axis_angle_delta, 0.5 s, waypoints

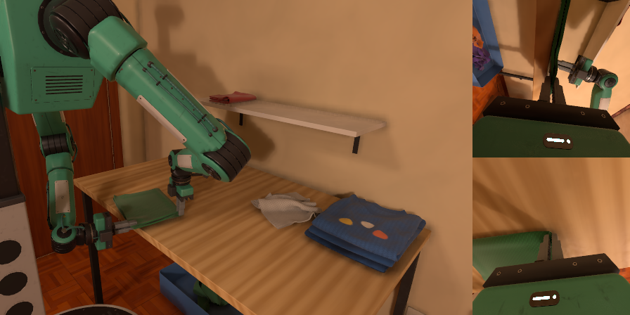R 397 -114 24, 3 10 -100, -22 -97 -10, 5. L 232 -70 12, 97 -22 -6, 6 1 100, 5. Base. Camera -226 -965 584, 69 65 -32, 69 -72 4

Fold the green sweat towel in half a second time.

right position: 0.1 0.5 2.4; rotation: -0.88 0.47 -0.05 0.8; gripper: 0.2
left position: 0.1 0.7 2.3; rotation: -0.97 0.21 0.07 10.0; gripper: 0.2
base: 0.0 0.0 0.0
